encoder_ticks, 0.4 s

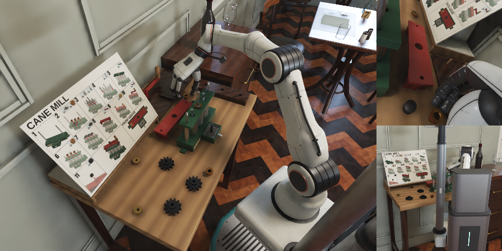R joints 13 38 70 12 93 -131, 700 -3 24, 0 2 -100, 17 98 2, 40, tips 21 36 176, 34 97 178, 9 97 178, -14 58 93, -30 55 84. Torso joints 379. Camera -29 578 792, 53 -43 -73, -63 -78 0
2192,2482,2844,2179,3101,559,40,21,36,176,34,97,178,9,97,178,-14,58,93,-30,55,84,379

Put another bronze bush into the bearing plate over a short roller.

2191,2486,2837,2175,3108,555,26,22,44,176,34,93,178,9,90,177,-14,58,93,-30,55,85,379
